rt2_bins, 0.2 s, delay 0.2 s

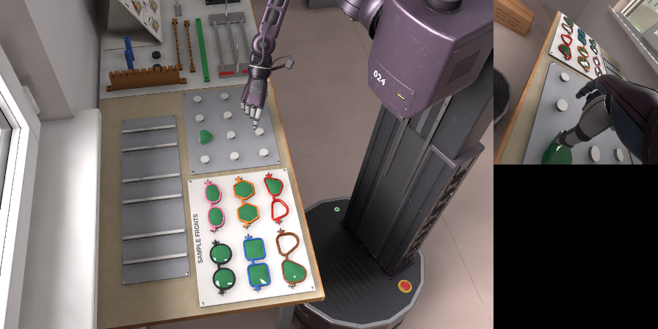R 215 -324 45, 3 3 -100, 73 68 4, 45, tips 13 0 105, 13 79 105, 6 37 62, -8 34 55, -18 33 50. Base. Camera 761 428 1119, -32 -48 -82, -83 55 1

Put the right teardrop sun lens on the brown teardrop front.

0 123 119 124 128 129 127 112 128 128 128 128 128 128 128 128 128 128 128 128 128 128 128 128 128 128
